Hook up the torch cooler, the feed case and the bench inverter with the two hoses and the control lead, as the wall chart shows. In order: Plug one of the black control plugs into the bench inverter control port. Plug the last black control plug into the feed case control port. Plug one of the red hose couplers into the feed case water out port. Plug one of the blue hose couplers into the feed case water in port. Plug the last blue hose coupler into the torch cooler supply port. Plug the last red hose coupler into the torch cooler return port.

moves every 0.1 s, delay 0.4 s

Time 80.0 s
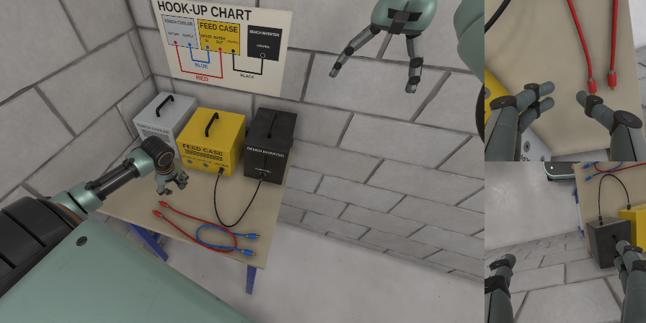C549 R569557357500600499412500547126t500425646i512574647m488574647e562519280 L440668361495599514429506430027t500523646i512478647m488478647e396603288

L498508497
hold
hold
hold
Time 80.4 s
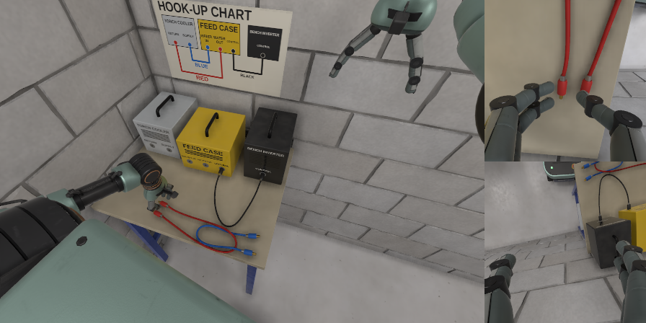C549 R569557357500600500412500547126t500425646i512574647m488574647e562519280 L427679353490599513461508408027t500523646i512478647m488478647e389595284

L499505502501502500500
L498511506501505500500
L498515507501505500500
L498517506501503500500
L498516504
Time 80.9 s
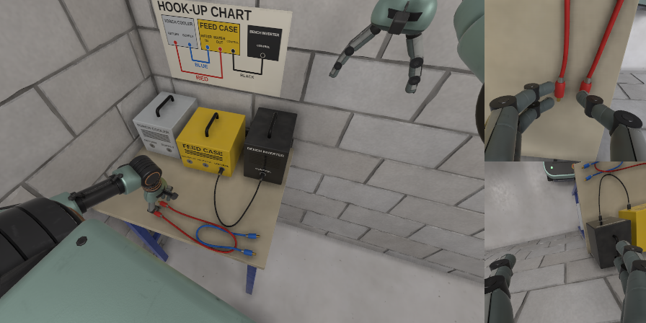C549 R569557357500600500412500547126t500425646i512574647m488574647e562519280 L426680353490599513462508408027t500523646i512478647m488478647e389597283

L498512502500501501500
L499506500
hold
Lt500501500
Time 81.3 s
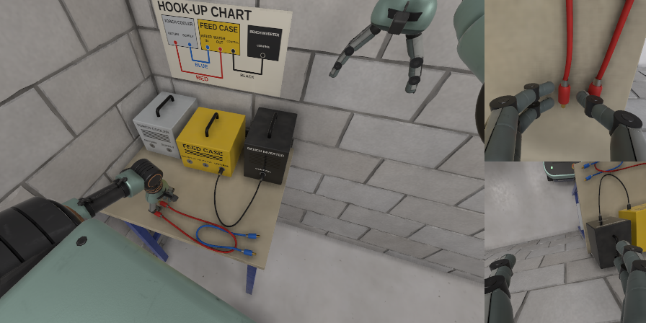C549 R569557357500600500412500547126t500425646i512574647m488574647e562519280 L425687356491599514457509410027t500523646i512478647m488478647e394604281

hold
Lt500497501i500504500m500504500
L500502499t500497501i500505500m500505500
Lt500497501m500505500
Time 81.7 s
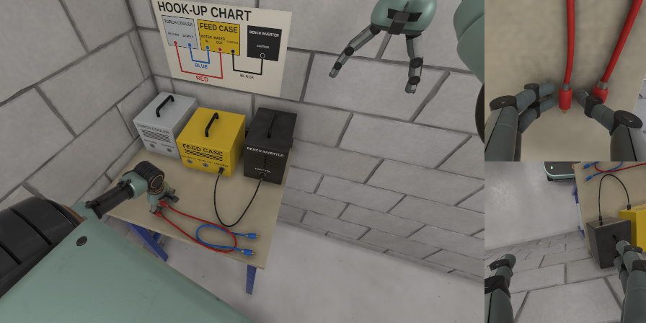C549 R569557357500600500412500547126t500425646i512574647m488574647e561519281 L424690358490599514456508411026t500522645i512478647m488478647e397607282

Lt500495500i500505500m500505500
Lt500495500i500505500m500505500
Lt500495500i500505500m500505500
Lt500499500i500505500m500505500
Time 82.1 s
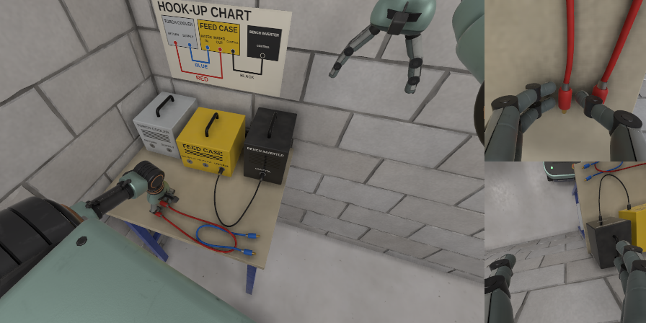C549 R568557357500600500412500547126t500425646i512574647m488574647e562519281 L424690357490599514456508411023t500521645i512481647m488481647e397607282

Lt500495498i500504498m500504498
Lt500484493i500511495m500512495
Lt500474487i500518491m500518491
Lt500472485i500520490m500520490
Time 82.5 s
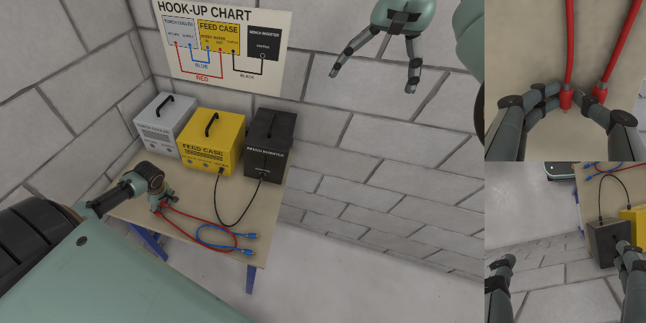C549 R569557357500600500412500547126t500425646i512574647m488574647e562519281 L424690357490599514456508411015t500518645i512486647m488486647e397607282

Lt500474486
Lm500521490
hold
hold
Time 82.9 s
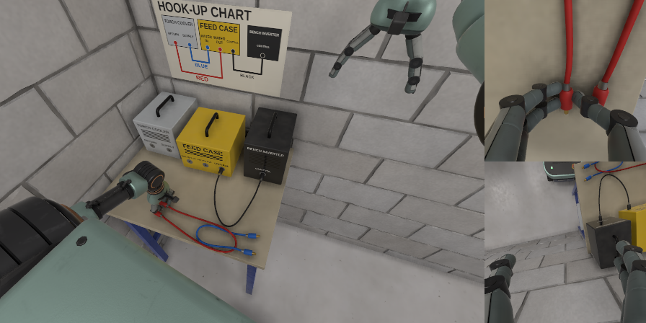C549 R569557357500600500412500547126t500425646i512574647m488574647e562519280 L425690357490599514456508411011t500516644i512488646m488488646e397607282

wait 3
L500492499
L499482499500501500500
L498478500500503500500t500480491i500516493m500517493
L499479501500503500500t500483493i500514494m500514494
L500487500500502500500
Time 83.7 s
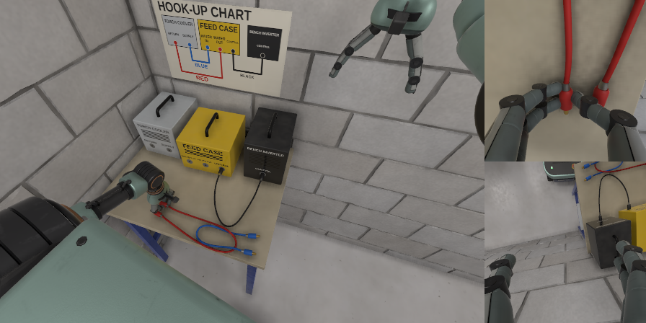C549 R569557357500600500412500547126t500425646i512574647m488574647e562519280 L425690357490599514456509411010t500515644i512488646m488488646e397607281

Lt500482492
L500498499
hold
L500497500
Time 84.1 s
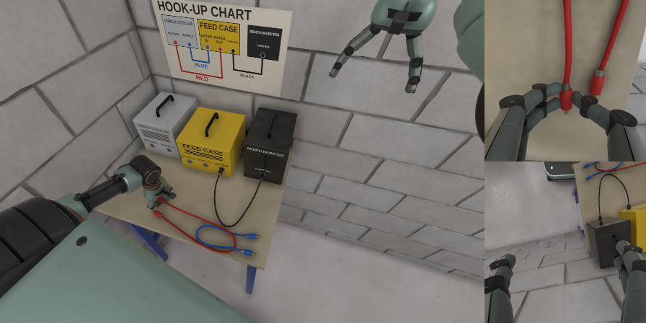C549 R569557357500600499412500547126t500425646i512574647m488574647e562519280 L424684358491599514454509412010t500515644i512488646m488488646e392600283

L500491503500503500500
L501485508500508500500
L503482518499517500500
L506483526499524501500
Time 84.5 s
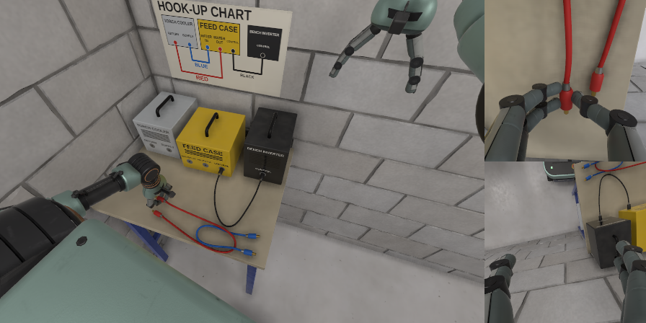C549 R569557357500600500412500547126t500425646i512574647m488574647e562519280 L424682358491599514453508412011t500516644i512488646m488488646e391599284

L509487529499527501500
L512492526499529502500
L517494522499530502500
L521496517499530502500
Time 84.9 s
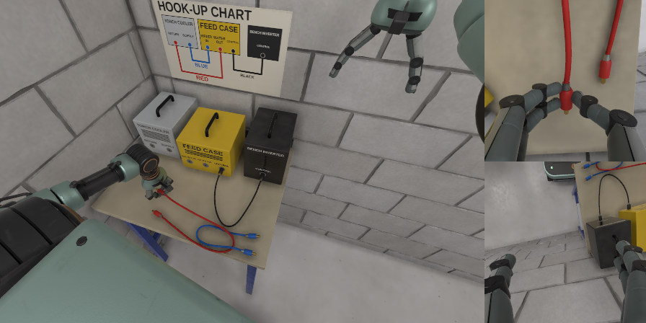C549 R569557357500600500412500547126t500425646i512574647m488574647e562519280 L425676365493599515437508423011t500516644i512488646m488488646e390596288

L524499512500530502500
L526501507501529502500
L529503502500529502500
L532506499500530502500
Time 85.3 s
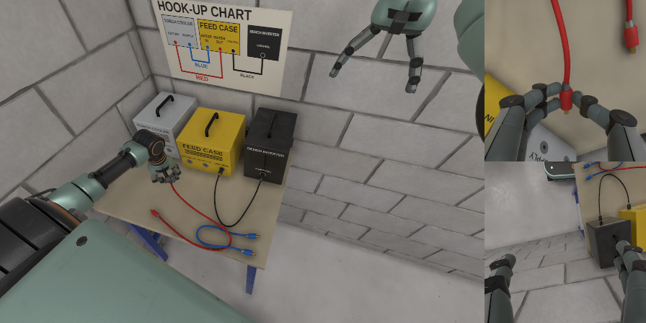C549 R569557357500600499412500547126t500425646i512574647m488574647e562519280 L431673376498599515410505457011t500516644i512488646m488488646e399603293

L533508503501527502500
L533509510501524502500
L526508516500516501500
L518506519500509501500t500481491i500515493m500516493
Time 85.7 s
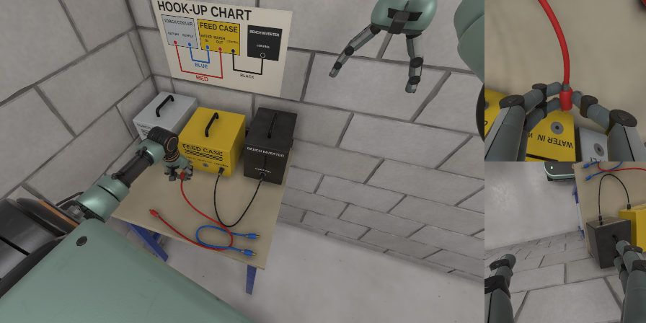C549 R569557357500600500412500547126t500425646i512574647m488574647e562519280 L444675379502599514400502501011t500515644i512488646m488488646e410611296

L510503517t500478489i500517492m500518491
L505501511501501500500t500475487i500519491m500520490
L503500505t500476488m500519491
Lt500482492i500514494m500514494
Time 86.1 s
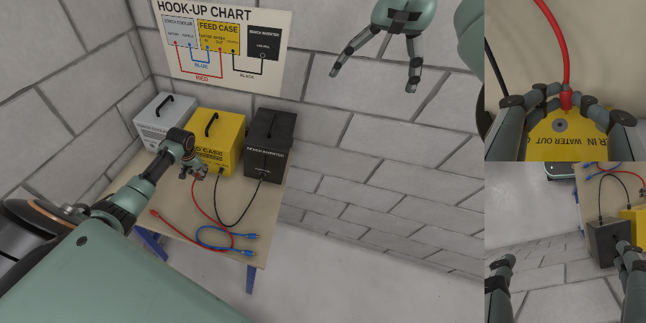C549 R569557357500600500412500547126t500425646i512574647m488574647e561519280 L456679385504599514405500531010t500515644i512488646m488488646e425617300

L500498499500500500500
hold
hold
hold
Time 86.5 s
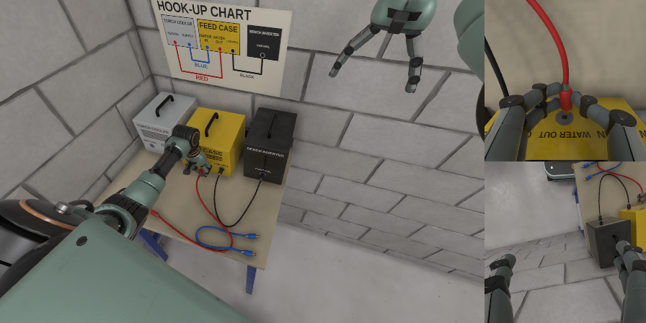C549 R568557357500600499412500547126t500425646i512574647m488574647e561519280 L458680389505599514406500533010t500515644i512488646m488488646e432616304

hold
hold
hold
L502498501498502501500
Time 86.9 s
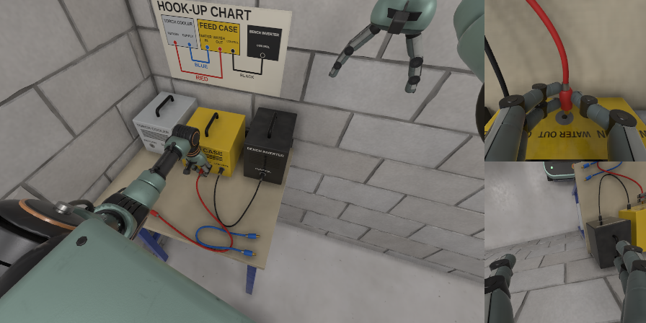C549 R568557357500600499412500547126t500425646i512574647m488574647e561519280 L458680389505599514406500534010t500515644i512488646m488488646e432616305

L504497503496503501500
L505497504
L504498504499501501500
L503498504
L502497505
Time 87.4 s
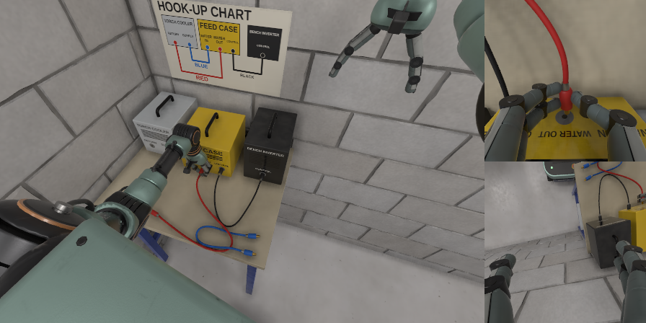C549 R568557357500600500412500547126t500425646i512574647m488574647e562519280 L459680390504599512406500535010t500515644i512488646m488488646e433616306

L503498508t500480490i500517492m500516492
L504498511t500477488i500519491m500518491
L504498512t500475487i500521490m500520490
L505497514
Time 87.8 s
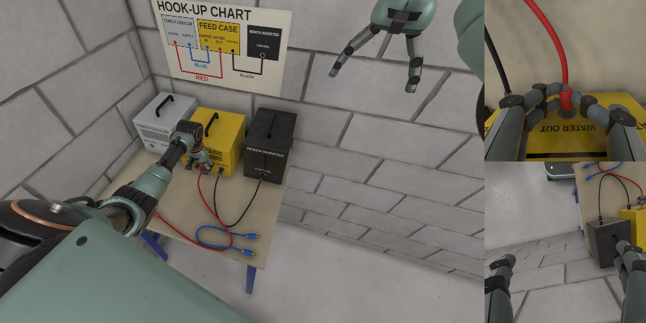C549 R568557357500600499412500547126t500425646i512574647m488574647e561519280 L460680392503600509407500536010t500515644i512488646m488488646e437614309

hold
Lt500475486
L502497505
L501497500
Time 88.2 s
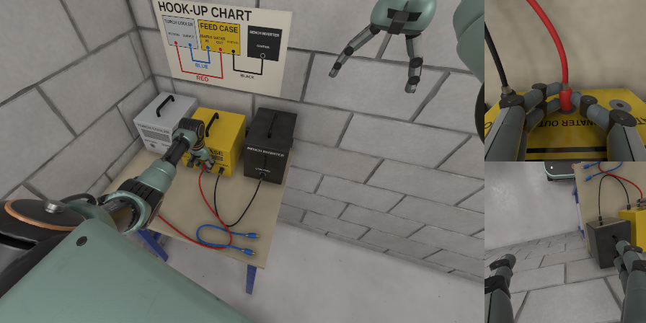C549 R568556357500600500412500547126t500425646i512574647m488574647e562519281 L461680395503600508407500536010t500515644i512488646m488488646e440612314

L500497497
L500497495
L500497495
Lt500477488i500518491m500518491
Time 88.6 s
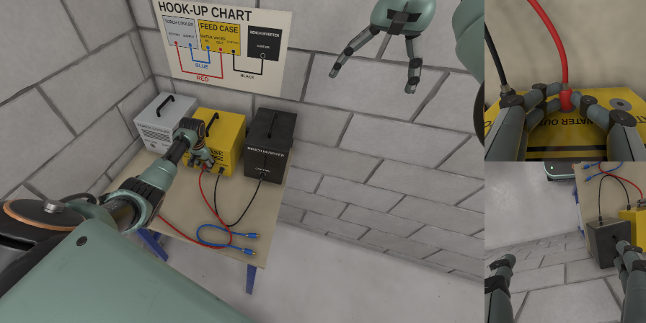C549 R569557357500600500412500547126t500425646i512574647m488574647e562519281 L461680396503600509407500537010t500515644i512488646m488488646e441612314

Lt500476487i500519491m500519491
Lt500475486i500520490m500520490
L500498496t500480490i500515493m500515493
Lt500493497i500505498m500505498
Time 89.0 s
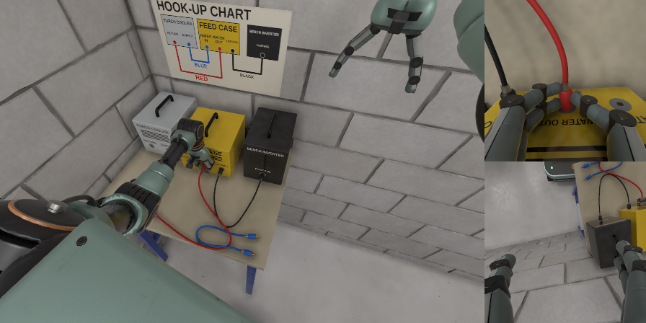C549 R568557356500600499412500547126t500425646i512574647m488574647e561519279 L460680394503599510407500536009t500515644i512488646m488488646e438613310

Lt500501500i500499500m500499500
Lt500502500i500498500m500498500
Lt500503500i500497500m500497500
Lt500504500i500496500m500496500
Lt500506500i500493500m500493500
Lt500503501
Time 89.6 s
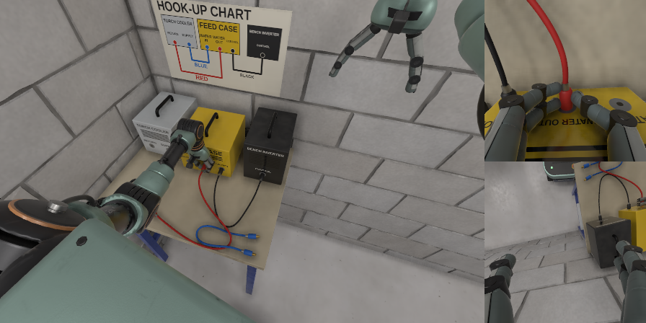C549 R568557356500600499412500547126t500425646i512574647m488574647e561518279 L460680394503599510407500537012t500516644i512487646m488487646e438613310

Lt500502501m500495501
Li500498501
hold
Li500499500
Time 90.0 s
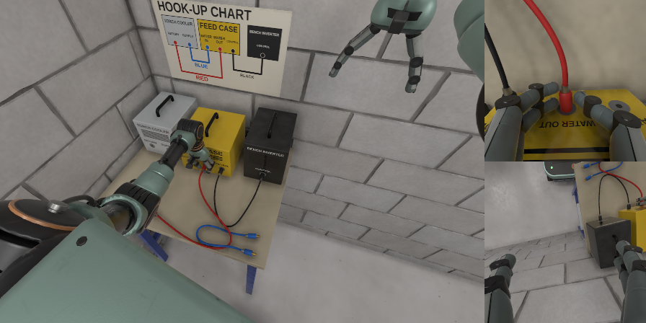C549 R568557357500600500412500547126t500425646i512574647m488574647e561519280 L460680394503599510407500536021t500521644i512483646m488483646e438614311

L500497498
L500490496
L500482492500501500500
L501475483501505500500
L504472472501510499500
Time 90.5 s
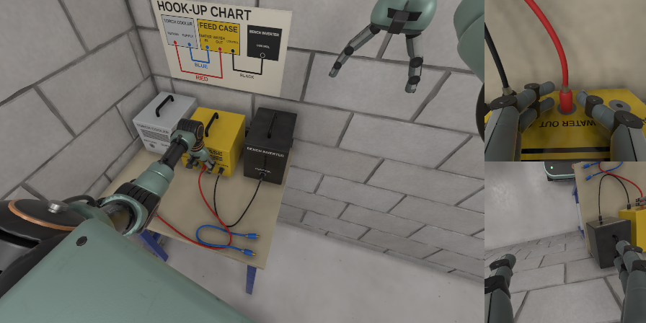C549 R568557357500600500412500547126t500425646i512574647m488574647e561519280 L460680394503599510407500536027t500523645i512479647m488478647e438614311

L509481458501518499500
L514493448500523499500
L516500444500526499500
L517503442500527499500
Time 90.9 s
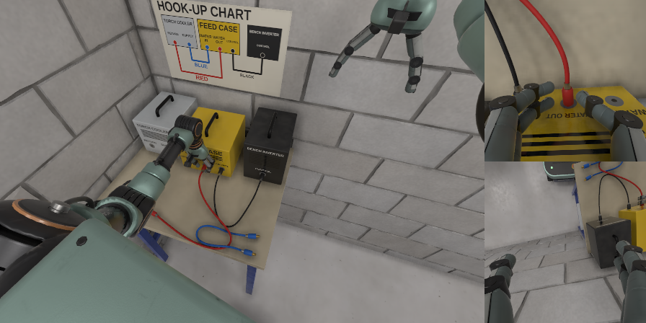C549 R568557357500600499412500547126t500425646i512574647m488574647e561519279 L460675391504599510407500538027t500523645i512478646m488478647e433615308

L518503442500527499500
L517503442500527499500
L517503441500527499500
L516503443500526498500
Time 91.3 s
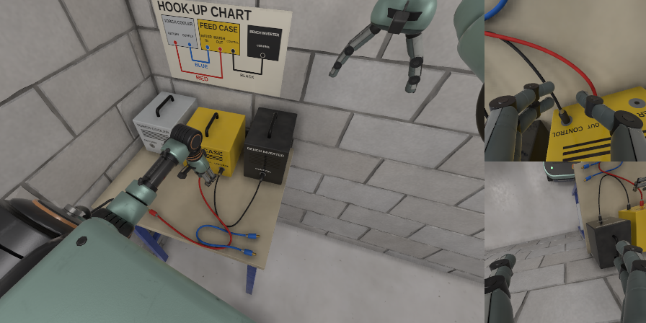C549 R568557357500600499412500547126t500425646i512574647m488574647e562519280 L466669369508599510426500567027t500523645i512478646m488478647e423619294

L514503449500524499500
L512502456500521499500
L509501469499515499500
L506500480499509499500
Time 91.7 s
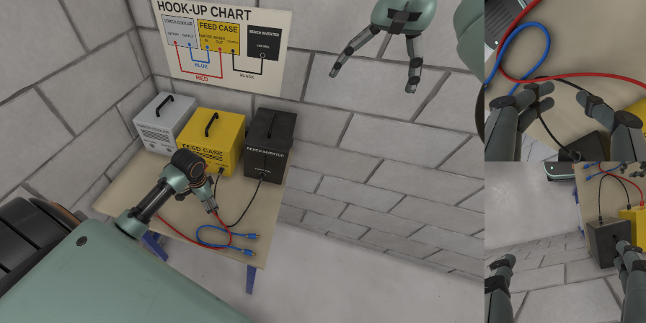C549 R568557357500600499412500547126t500425646i512574647m488574647e562519280 L473670344513599506458499591027t500523645i512478646m488478647e420623276

L503499490500504500500
hold
hold
hold
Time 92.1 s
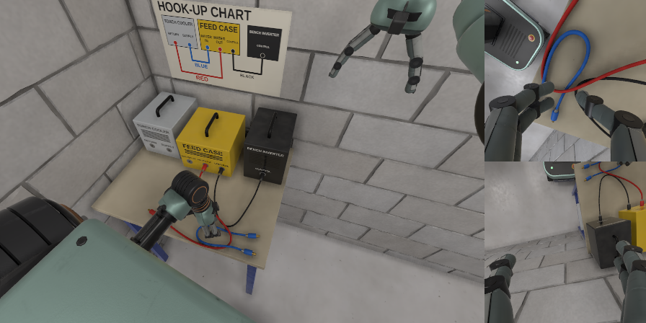C549 R568557357500600500412500547126t500425646i512574647m488574647e561519280 L479671326516599502488500599027t500523645i512478646m488478647e423626261

hold
B500500499
B498502490
B494505475
B490508459
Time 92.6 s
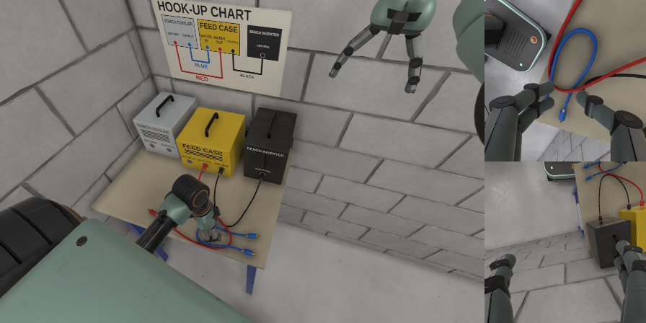C549 R568557357500600499412500547126t500425646i512574647m488574647e562519280 L479671323516599501492500600027t500523645i512478646m488478647e424626259

B487510446
B486512437
B485513435
B486512439
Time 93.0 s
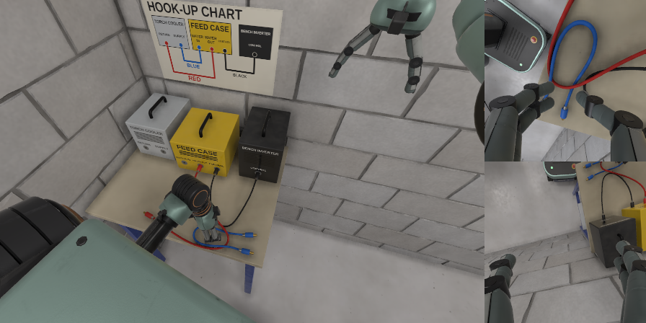C549 R568557357500600499412500547126t500425646i512574647m488574647e561519281 L479671323516599501492500600027t500523645i512478646m488478647e424626257

B488511447
L501500500 B492508461
B496504479
hold
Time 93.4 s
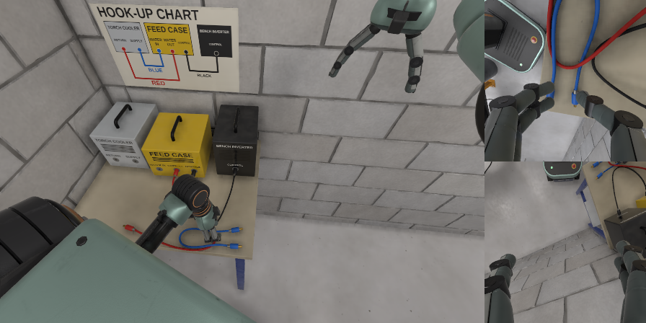C549 R568557357500600500412500547126t500425646i512574647m488574647e561519283 L479671324516599501492500600027t500523645i512478646m488478647e424626258

hold
hold
hold
hold
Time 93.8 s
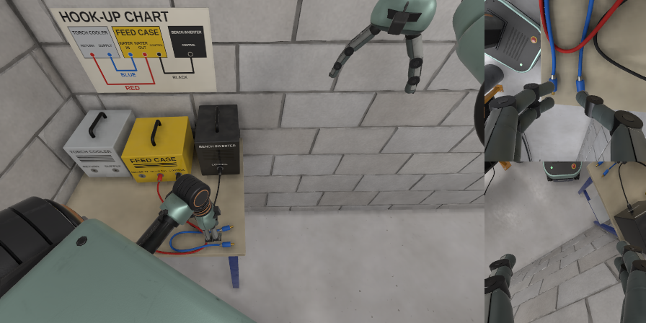C549 R569557357500600500412500547126t500425646i512574647m488574647e562519281 L480672324516599501492500600027t500523645i512478646m488478647e425627259

hold
hold
hold
hold
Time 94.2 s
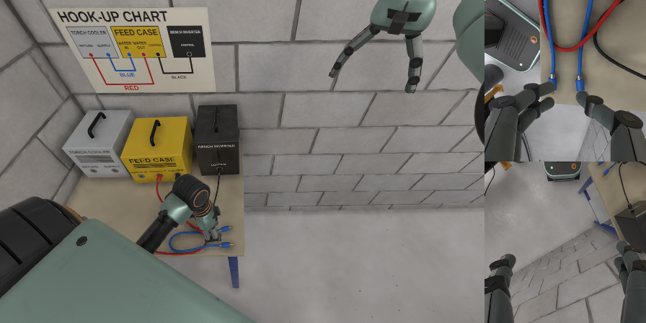C549 R568557357500600499412500547126t500425646i512574647m488574647e561519280 L479672323516599501492500600027t500523645i512478646m488478647e424626259

hold
L502503496499500500500
L503509492497500501500
L505514488495500501500
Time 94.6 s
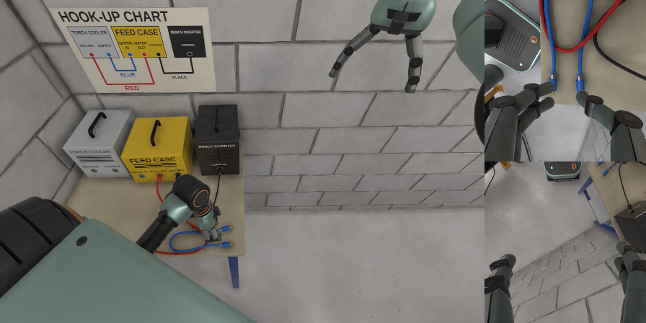C549 R568557357500600500412500547126t500425646i512574647m488574647e562519280 L480672323516599501492500600027t500523645i512478646m488478647e424626259

L507517487494501501500
L505515491496501501500
L502511495
L500506497
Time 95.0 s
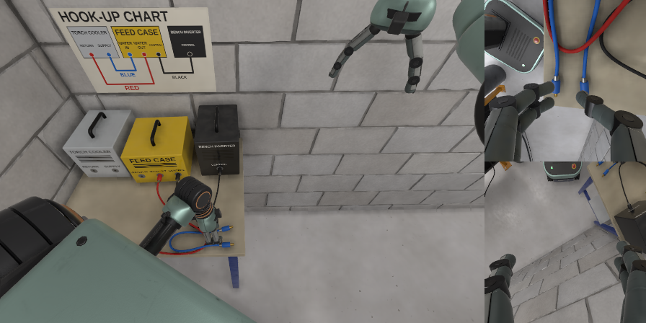C549 R568557357500600500412500547126t500425646i512574647m488574647e562519280 L480675321515599498492503600027t500523645i512478646m488478647e427627258

L499501498500500500500
hold
L500499499
hold
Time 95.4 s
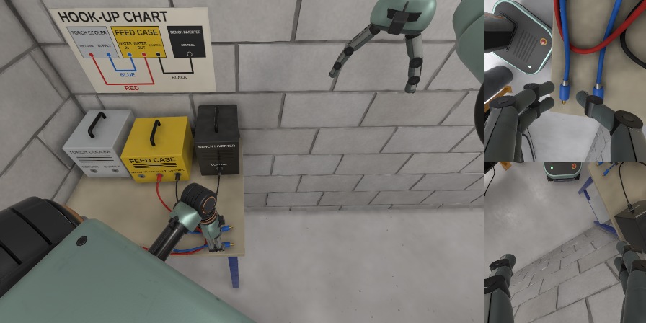C549 R568557357500600500412500547126t500425646i512574647m488574647e561519280 L482681318514599493493508599027t500523645i512478646m488478647e431628255

hold
L501499499
L501499500
hold
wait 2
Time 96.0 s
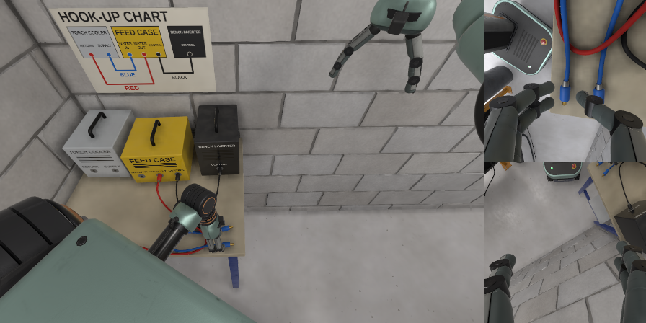C549 R568557357500600500412500547126t500425646i512574647m488574647e561519280 L482681318514599493493508599027t500523645i512478646m488478647e432628255

L504505498
L508511498
L509514498
L508516498500499500500
L505515498
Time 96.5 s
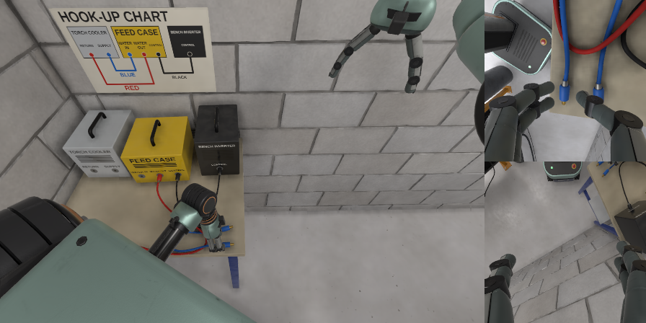C549 R568557357500600500412500547126t500425646i512574647m488574647e561519280 L482681318514599493493508599027t500523645i512478646m488478647e432628255

L503511498500500499500
L501506498
Lt500501501
Lt500502501
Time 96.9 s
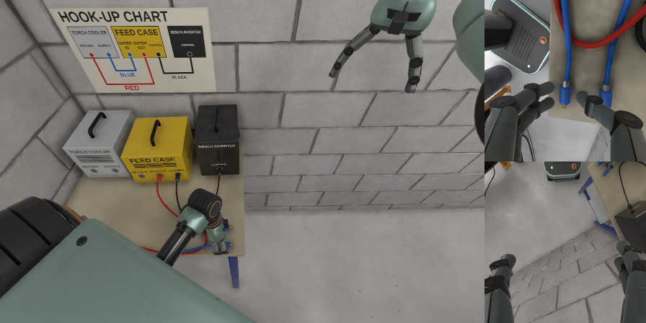C549 R568557357500600500412500547126t500425646i512574647m488574647e561519280 L485688318514599492492509599027t500523645i512478646m488478647e437629253

hold
Lt500498501i500504500m500505500
Lt500497501
Lt500497501i500504501m500506500
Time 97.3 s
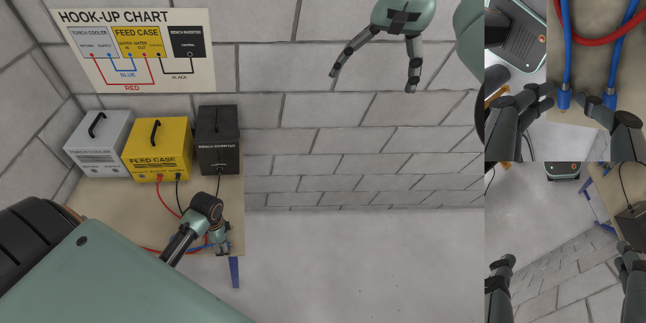C549 R568557357500600500412500547126t500425646i512574647m488574647e562519280 L486690318515599493492508599026t500521645i512478646m488478647e438630253

Lt500496500i500504500m500506500
Lt500495500i500505500m500506500
Lt500495500i500506500m500506500
Lt500501500i500505500m500501499
Lt500495498i500504498m500505497
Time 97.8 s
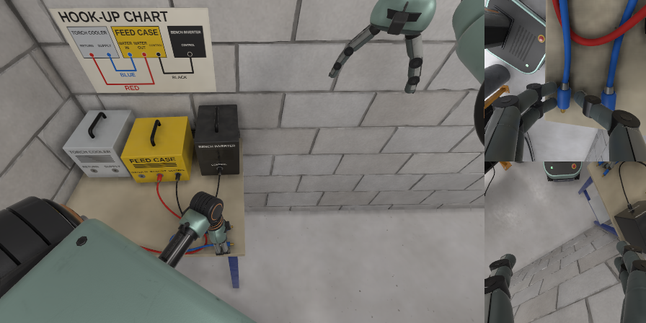C549 R568557357500600500412500547126t500425646i512574647m488574647e562519280 L486690318515599493492508599020t500520645i512482647m488483647e438630253

Lt500484493i500511495m500513494
Lt500474487i500518491m500520491
Lt500472485i500520490m500522490
hold
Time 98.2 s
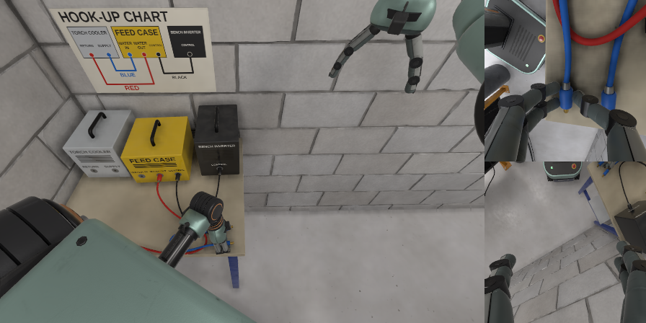C549 R568557357500600500412500547126t500425646i512574647m488574647e561519280 L486690318515599493492508599014t500517646i512486647m488487647e438630253

Li500520490
Lt500474486
hold
hold
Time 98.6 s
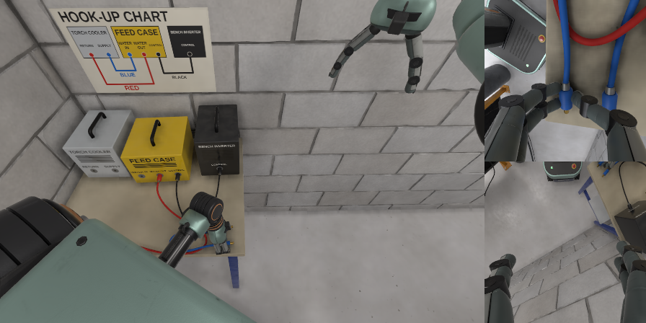C549 R568557357500600500412500547126t500425646i512574647m488574647e561519280 L486690318515599493492508599010t500515644i512487646m488488646e438630253

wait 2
L499492499
L499482501
L498473510t500479490i500517492m500518492
L496470519t500482492i500514494m500515494
L495473529
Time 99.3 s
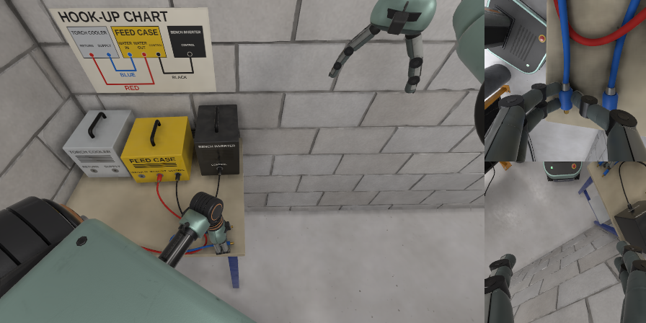C549 R568557357500600500412500547126t500425646i512574647m488574647e561519280 L486690318515599493492509599010t500515644i512487646m488488646e438630253

L495481534
L496487531
L497493521
L498496509
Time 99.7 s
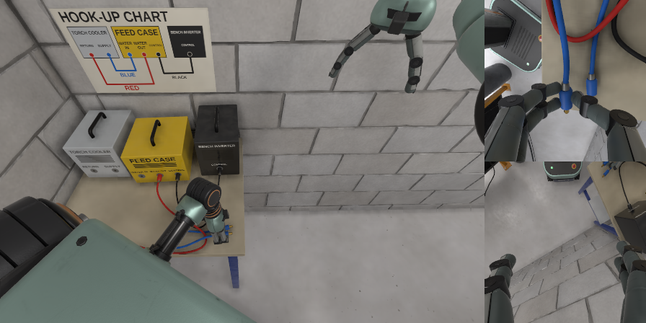C549 R568557357500600500412500547126t500425646i512574647m488574647e561519280 L485680323515599493492509599011t500515644i512487646m488488646e435630259

hold
L500499498
hold
hold
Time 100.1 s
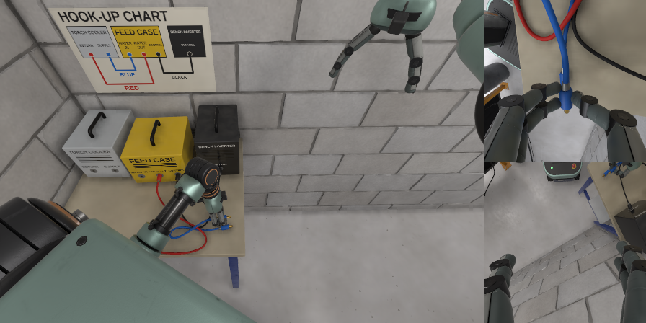C549 R568557357500600499412500547126t500425646i512574647m488574647e561519280 L483675336515599492492509599011t500515644i512487646m488488646e433628273

hold
B499503502
B494513508
B488527515
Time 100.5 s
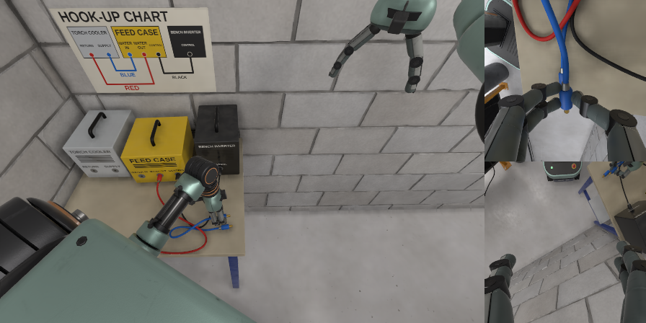C549 R568557357500600500412500547126t500425646i512574647m488574647e561519280 L483674336515599492492509599011t500515644i512487646m488488646e432628274

B482539522
B478546527
B476551530
B476551530
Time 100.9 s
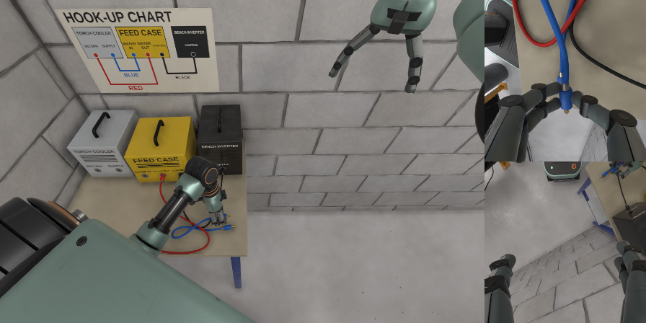C549 R568557357499600500412499547126t500425646i512574647m488574647e559519280 L482674336514599492492509599011t500515644i512487646m488488646e430628274

B479546527
B482538522
B488526515
B494513508
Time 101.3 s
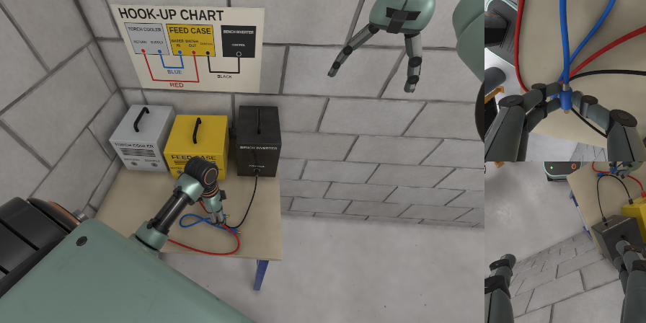C549 R568556357500600499412500547126t500425646i512574647m488574647e566518278 L483675336515599492492509599011t500515644i512487646m488488646e437628273

hold
hold
L502499499500500501500
hold
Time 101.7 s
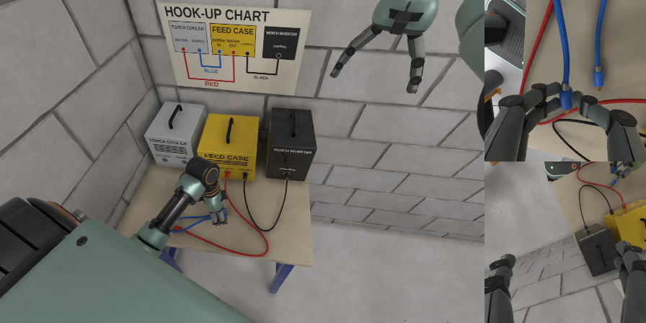C549 R570556357500600499412500547126t500425646i512574647m488574647e564519280 L485675336516598492492509599011t500515644i512487646m488488646e435628273

L496499499
hold
Li500515493
hold
